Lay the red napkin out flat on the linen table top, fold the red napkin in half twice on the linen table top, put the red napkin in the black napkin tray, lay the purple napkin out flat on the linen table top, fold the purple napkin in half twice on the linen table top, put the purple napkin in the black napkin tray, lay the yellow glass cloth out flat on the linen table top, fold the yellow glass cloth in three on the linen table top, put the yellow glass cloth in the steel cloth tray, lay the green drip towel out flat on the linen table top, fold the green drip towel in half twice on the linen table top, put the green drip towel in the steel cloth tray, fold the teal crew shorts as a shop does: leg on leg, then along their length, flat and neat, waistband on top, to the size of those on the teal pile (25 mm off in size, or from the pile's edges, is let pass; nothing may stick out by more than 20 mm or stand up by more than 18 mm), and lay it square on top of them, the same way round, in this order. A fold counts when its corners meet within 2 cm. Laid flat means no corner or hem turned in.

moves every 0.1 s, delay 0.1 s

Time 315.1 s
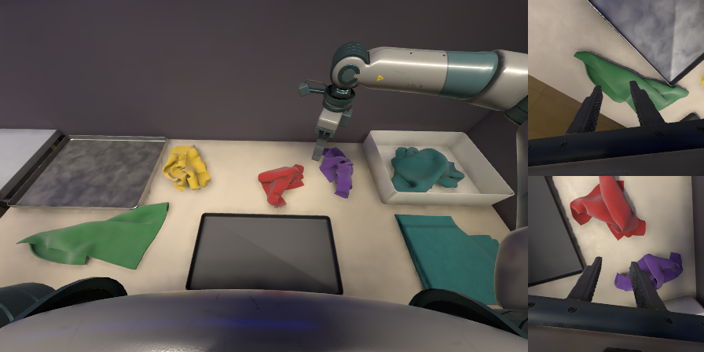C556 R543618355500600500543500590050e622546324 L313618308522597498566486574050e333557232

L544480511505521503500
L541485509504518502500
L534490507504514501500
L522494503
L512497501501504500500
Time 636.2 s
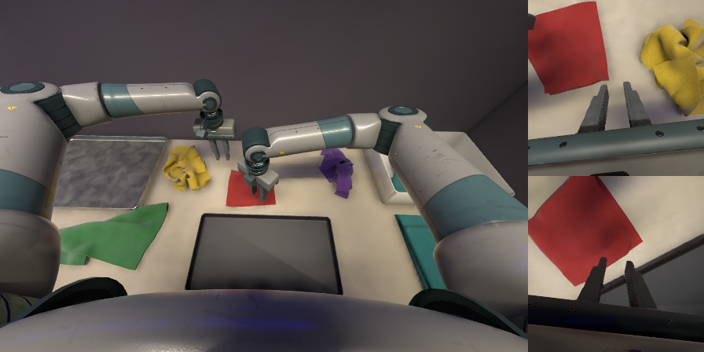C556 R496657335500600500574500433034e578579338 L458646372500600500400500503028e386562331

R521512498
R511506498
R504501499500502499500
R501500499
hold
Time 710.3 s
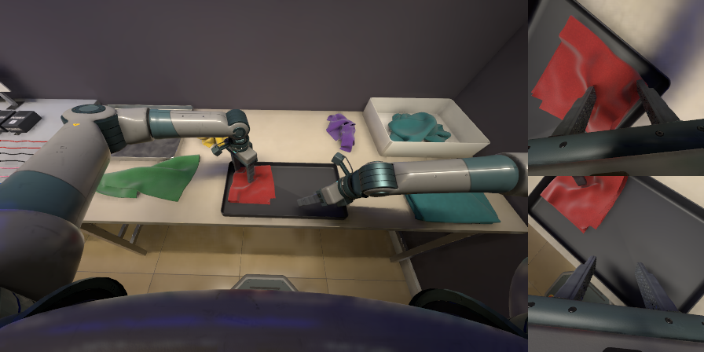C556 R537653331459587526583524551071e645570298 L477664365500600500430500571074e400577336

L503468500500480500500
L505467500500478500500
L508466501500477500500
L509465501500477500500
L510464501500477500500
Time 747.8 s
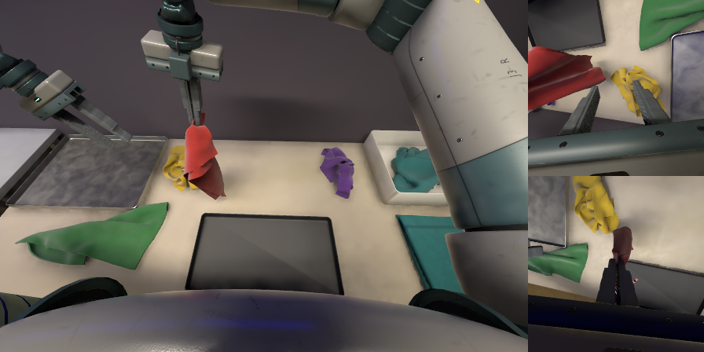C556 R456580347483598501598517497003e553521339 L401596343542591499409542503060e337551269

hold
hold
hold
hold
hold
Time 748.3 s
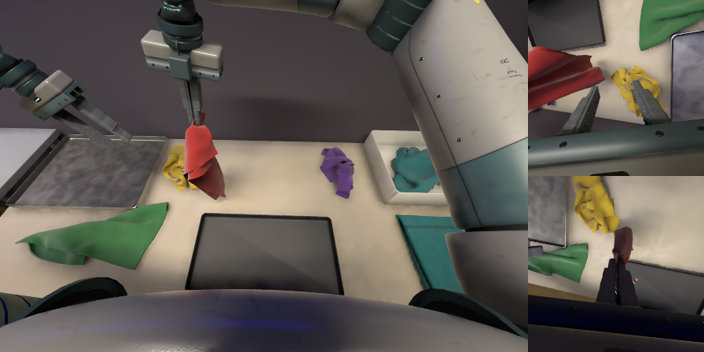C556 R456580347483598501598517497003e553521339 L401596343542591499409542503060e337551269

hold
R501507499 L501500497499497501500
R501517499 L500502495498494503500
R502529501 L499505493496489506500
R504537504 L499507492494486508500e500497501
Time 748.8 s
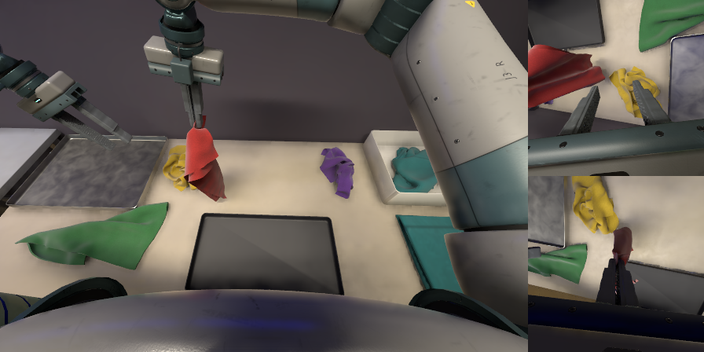C556 R456583347483599501598517497003e553523340 L401597343541591499409541499060e337551268

R511540508499500503500 L501509493494485508500
R520538510498500506500 L504510495495487507500
R530531512498500508500 L507510498496489506500
R537524514498500508500 L509508499497490506500
R542520514498500507500 L510507498498491505500
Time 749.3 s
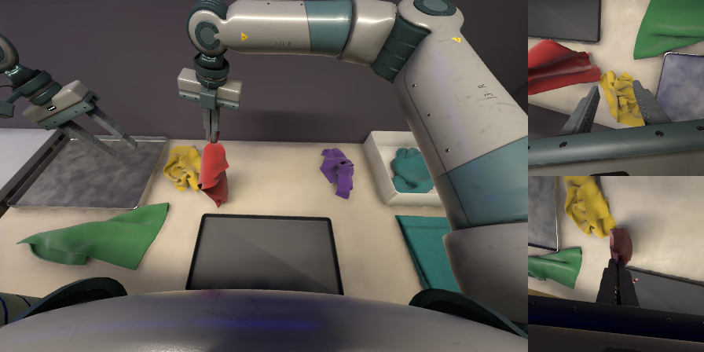C556 R463599351477597499597523497003e561535343 L402602341531595499407530479060e337551269

R543519514497500507500 L510507498498492505500
R542520514497499506500 L510508498498491504500
R540523515498499506500 L511509499497490504500
R539525515498499505500 L512509500497488504500
R539527515498500505500 L513510501497487504500
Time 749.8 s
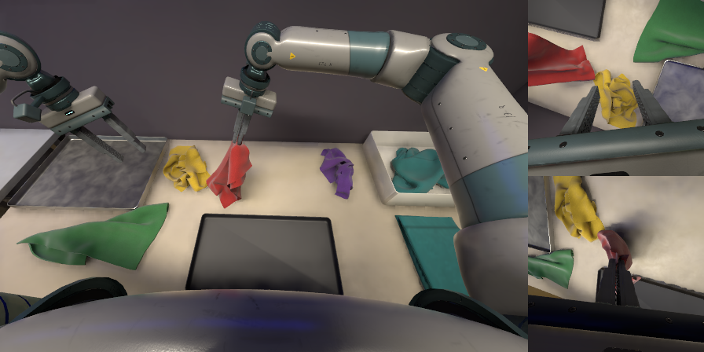C556 R479608358468595495595532497003e582546341 L405605341525597499409523465060e338552273

R539528515498500505500 L513509501498487503500
R538529515498500505500 L513509501498487503500
R537529514499500505500 L514509502498487503500
R536530513499500504500 L514509503497487504500e507500519
R536532513499500504500e527522487 L515510503497486504500
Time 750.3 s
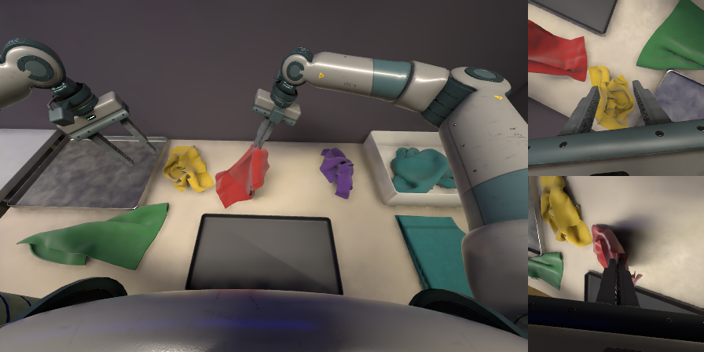C556 R494620364461592493592539496003e598557337 L410610342521598500417518448060e340553278

R536533514499500503500 L516509503497486504500
R535534514 L517510502498486504500
R534535512499500500500 L517509503498486504500
R533537511500500498500 L518510503498486504500
R532539511 L518510503498485503500e512501522
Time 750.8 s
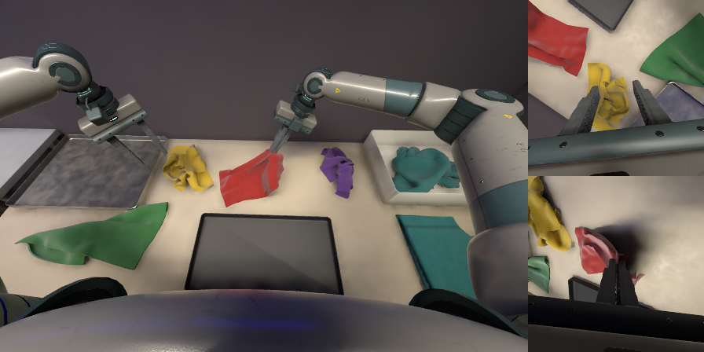C556 R508633370459591491591541495003e608565331 L416613344515599500428511431060e343553286

R532539511500500497500 L519510503499485503500
R532539511500500497500 L520510502499485504500
R532537510501500495500 L520512501499483505500
R531535511502500493500 L520512500498481505500
R530531512503501490500 L520511499499479505500
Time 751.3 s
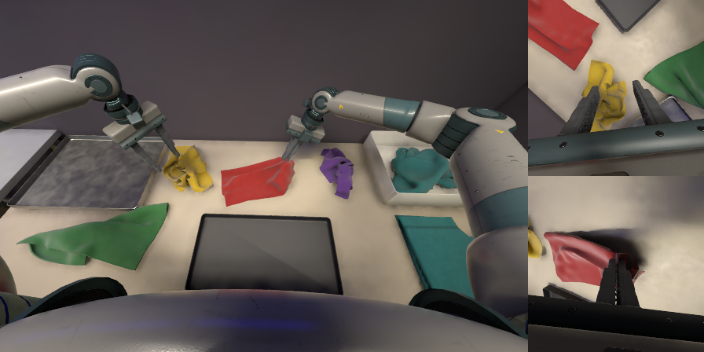C556 R521651375463592491593537496003e611573328 L424619345509600500445505417060e348555295

R529528511504500487500 L518510499499478505500
R527525510504500485500 L517510499499478505500
R524522509504500483500 L516511499499478505500
R520521508504500482500 L515511498499477504500e516503520
R517518506504500482500 L514511498500478503500
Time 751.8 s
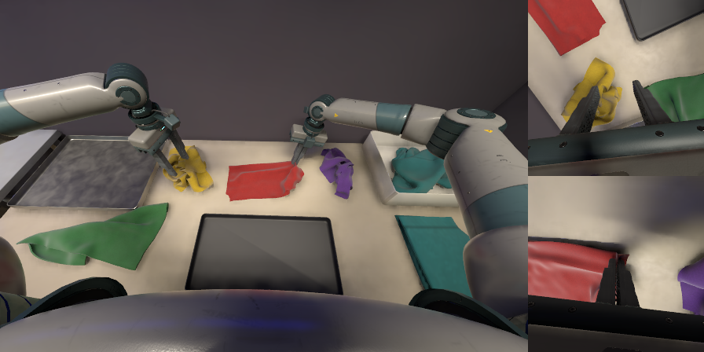C556 R532662380481598495598519497003e608574329 L431624345502600500473500404060e354557304

R513514505504500485500 L511508498500481502500
R509510503504500488500 L508506498500485501500
R505506502503500492500 L506503499500490500500
hold
L502500499
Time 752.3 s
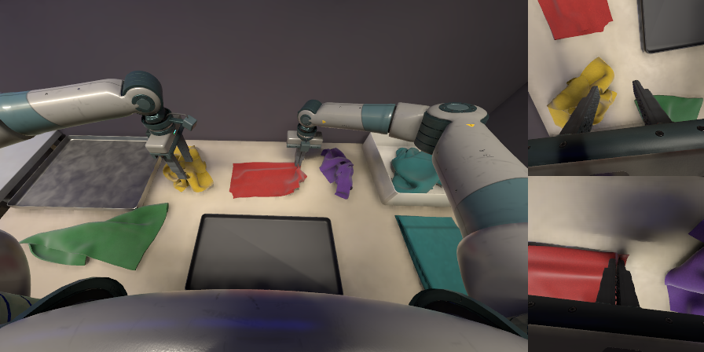C556 R536668382499600500600501497003e601573332 L435628345500600500496500400060e358558308

hold
hold
R501502498
R501505498
R501508499
R500508499
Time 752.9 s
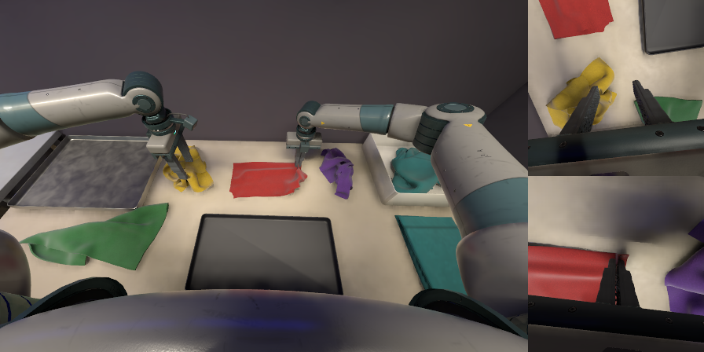C556 R536669382500600500600500497003e601574333 L435628345500600500497500400060e358559308

R500506499
hold
hold
R501501499500500500509
R503501499
R504500499500500500510
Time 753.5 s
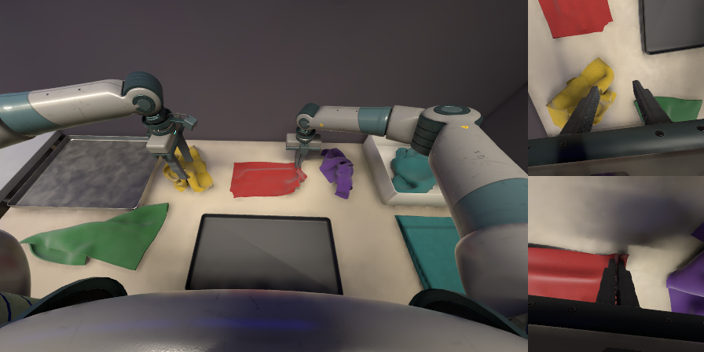C556 R536671382500600501600500497012e600575333 L435628345500600500497500400060e358559309

R507500499
R508500499500500500509
R508500499
R508500499500500500510
R508500499
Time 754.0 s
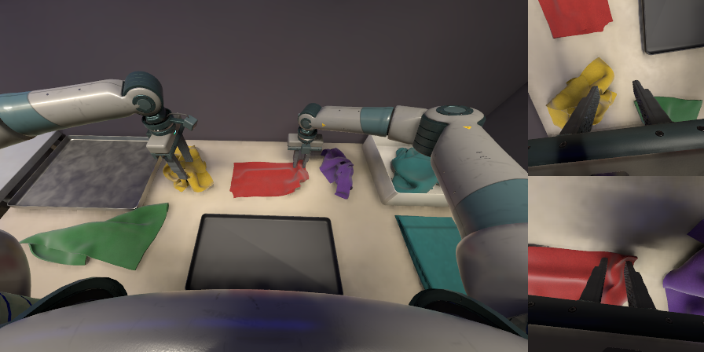C556 R538671382500600500600500497031e601575332 L435628345500600500497500400060e358559308

R509500499500500500509
R509500499
R508500498500500501510
R508500498
R508500498500500500509
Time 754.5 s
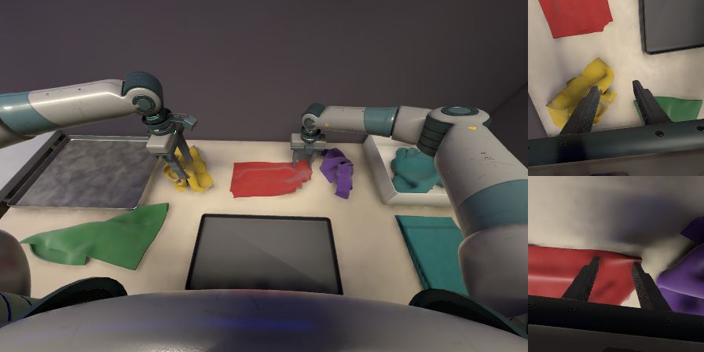C556 R541671382500600500600500497059e603575331 L435628345500600500497500400060e358559308

R508500498
R508500499
R506500499
hold
hold
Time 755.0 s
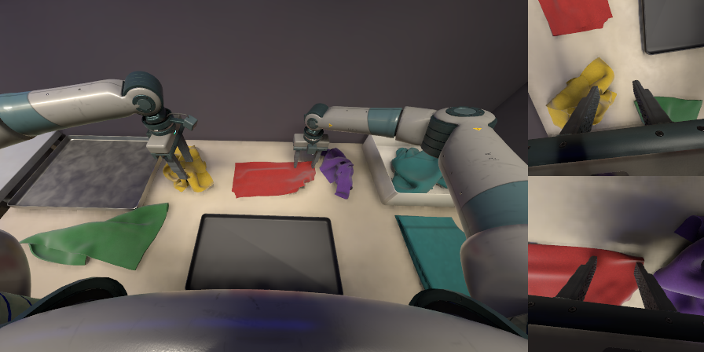C556 R544671382500600500600500497068e605574331 L435628345500600500497500400060e358559308

R502500499
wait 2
R501495499 L504499500500497500503
R501490499 L508499502500493500510
R501483499 L514499505500487500500
R501477499500500500503 L517499506500483500500
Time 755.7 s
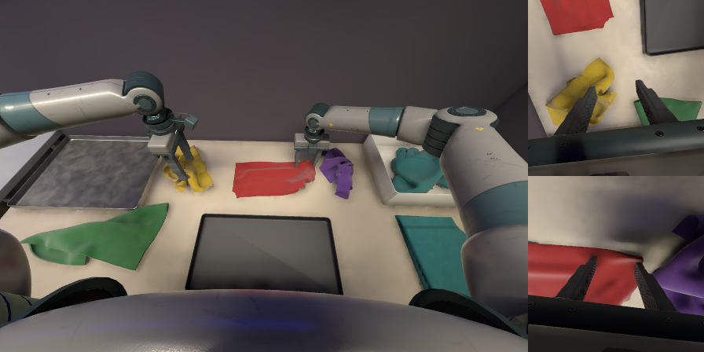C556 R544670382500600500600500497068e606574330 L436628345500600500500500400070e359559309

R500475498 L519499508500480500500
R500475498 L519499508500478501504
R499476497 L519499509501477501500
R499476497500500500504 L519500509501477500500
R498476496 L519500509501477500500
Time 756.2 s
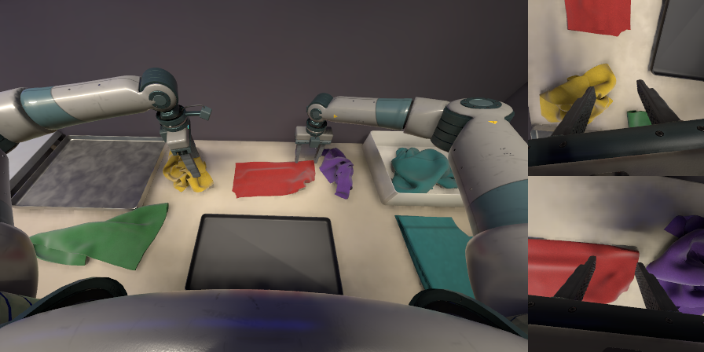C556 R544661382500600500600500497071e608569330 L443628349500600500528500404074e365560315

R498477496 L518500508500477500504e516501515
R497478494e501488502 L518500508500477500500
R496479494500500501504 L517501509500477500500
R495479492 L517501509500478500500
R495480492 L517501509500478500503
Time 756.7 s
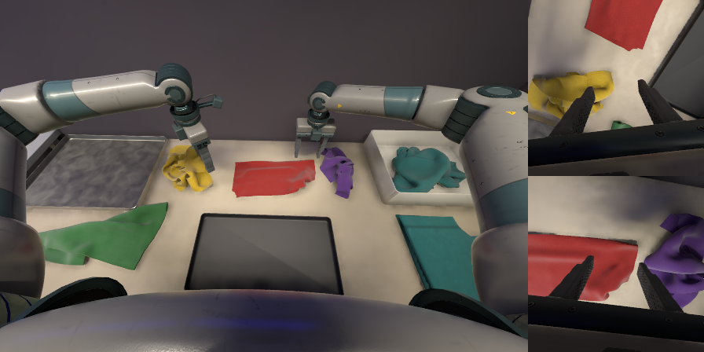C556 R543651380500600501600500497079e609562330 L450627353500600500558500418078e371559321

R494480491 L517502509500478500500
R494481491499500500504 L516502508501477500500
R493482490 L515503508501477500500
R492483489 L514503508501477500504
R492484488 L514503508500477500500
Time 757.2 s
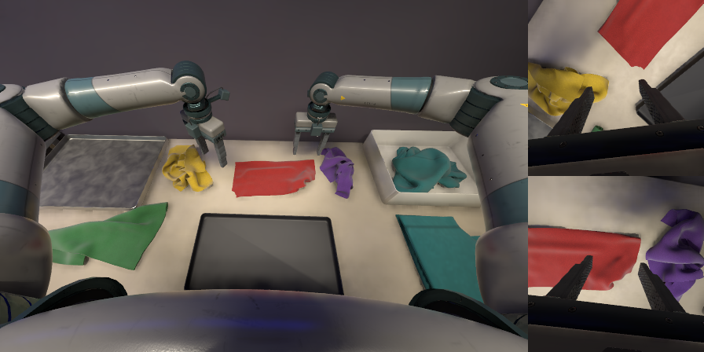C556 R540643377500600500600500497083e610558330 L456628357500600500581500441081e377561326

R491484487500500500504 L513503508500477500500
R491485487 L513503508500478500500
R490486486 L512503508500478500504e512502507
R490487485 L511504508501477500500
R489489485500500500503 L510504508501478500500
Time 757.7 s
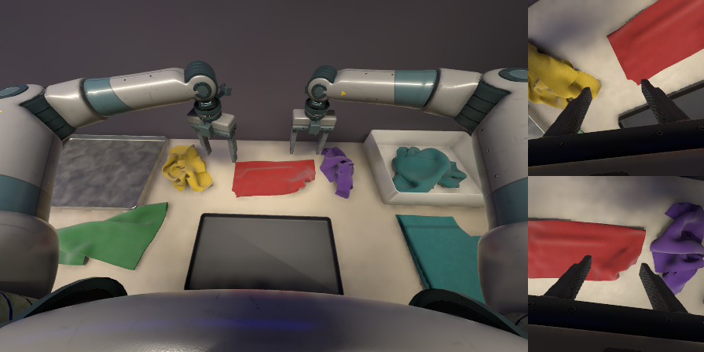C556 R536637372500600500600500497087e610555331 L462630361499600499596500470089e383563330

R491491486 L508504506501481500500
R492493489 L507502505500485499500
R495496493 L504501503
L502500501500495500504
hold
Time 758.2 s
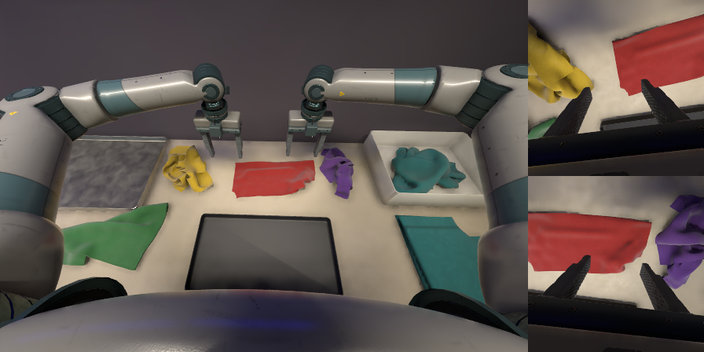C556 R533634367500600500600500497090e609554331 L465632364500600500600500496089e386565331

L500499499500499500497
hold
hold
hold
hold
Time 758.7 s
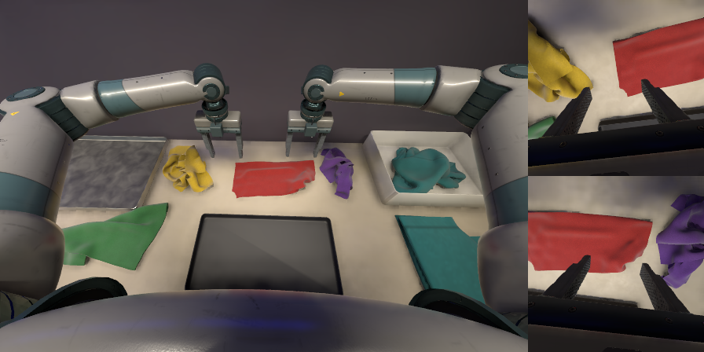C556 R533634367500600500600500497090e609554331 L465632364500600499600500497090e387565331

hold
R502500500500504500503 L500500501501504500497
R504501502500508500491 L501502502501509500491
R507503504500515500500 L501505504500515500500
R509506506500519500483 L502508506500519500494
R510508507500522500500 L502511508500522500500
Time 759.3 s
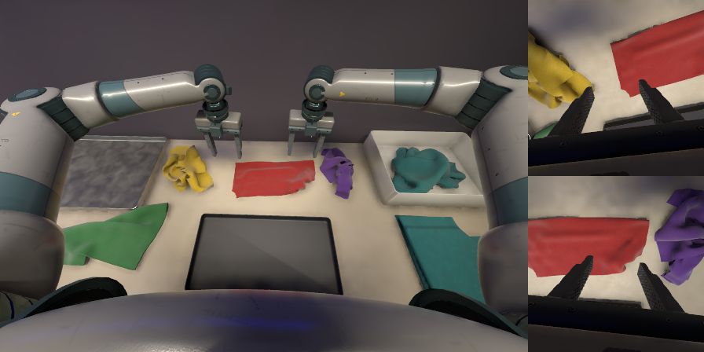C556 R534635368500600500599500487076e610554331 L465634365500600500599500486075e387565332

R510509507500523500494 L503512508500523500494
R510510507500524500500 L502513508500524500500
R510510508500524500494 L502513508501524500494
R510511508500524500500 L502513508501523500500e508503504
R510511508500523500494 L503513508501523500495
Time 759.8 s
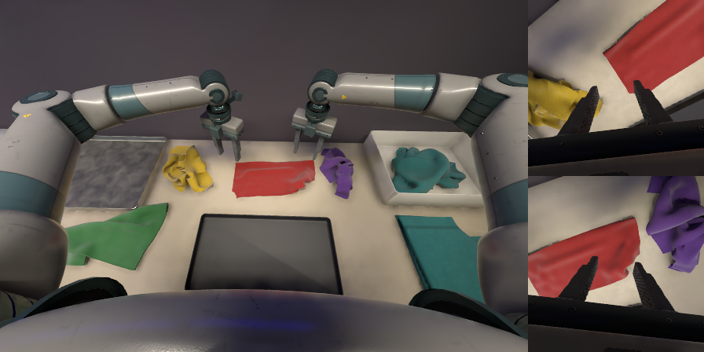C556 R538639372500600500589500455064e611557330 L466639369500600500589500455063e389567332

R510512508501523500500e499507500 L503514508500523500500
R510513509501523500494 L503515508500524500494
R509513509501524500500 L503515508500524500500
R508514508500524500500 L504516508501524500500
R508515508500524500500 L504516508500523500500
